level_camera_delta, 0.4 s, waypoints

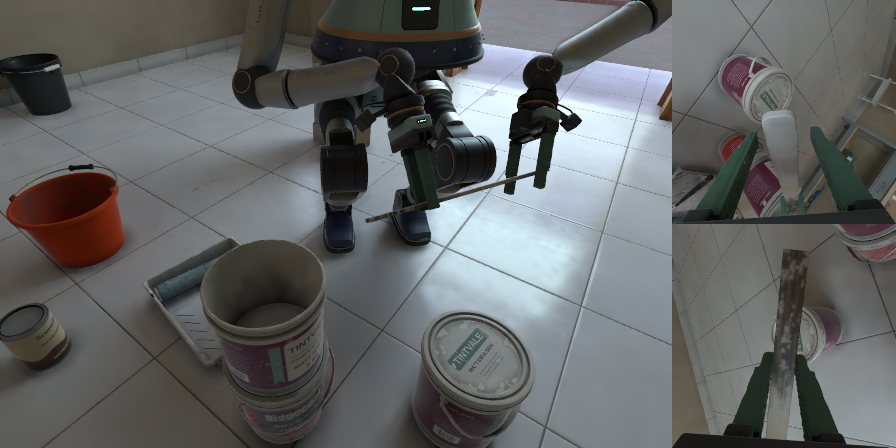R 154 361 511, 25 77 -59, -31 64 71, 24. L 349 371 584, -22 66 -71, 30 -65 -70, 60. Camera 819, 0 62 78, 100 0 0

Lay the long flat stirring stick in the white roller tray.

R461510511505512500476 L509484518502498503500
